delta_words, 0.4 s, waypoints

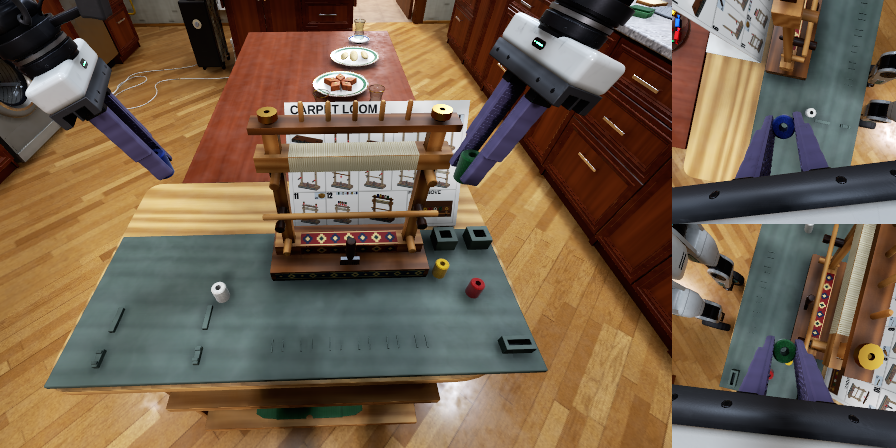R 178 268 338, -32 95 -6, -14 1 99, 27. L -274 305 393, 31 95 9, 36 -3 -93, 26. Base. Head 0 49. Camera 612, 0 75 66, 100 0 0

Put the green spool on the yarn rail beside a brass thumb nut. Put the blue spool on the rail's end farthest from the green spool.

R left 62 up 84 away 73 tipaway 1 cw 6 tipright 1 close 10 L right 117 up 94 away 21 tipaway 1 cw 11 close 9
